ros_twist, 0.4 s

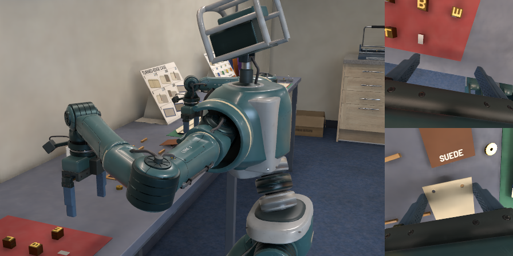R 360 -432 62, 0 0 -100, -5 -100 0, 89. L 311 387 115, 0 0 -100, -2 -100 0, 109. Base. Camera -267 1193 557, 35 -90 -26, -93 -36 0

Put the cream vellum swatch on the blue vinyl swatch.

right_twist: {linear: {x: 0.066, y: 0.237, z: 0.022}, angular: {x: -0.01, y: 0.01, z: 0.02}}
right_gripper: {position: 0.077}
left_twist: {linear: {x: 0.000, y: 0.000, z: 0.000}, angular: {x: 0.00, y: 0.00, z: 0.00}}
left_gripper: {position: 0.109}
cmd_vel: {linear: {x: 0.000, y: 0.000}, angular: {z: 0.000}}
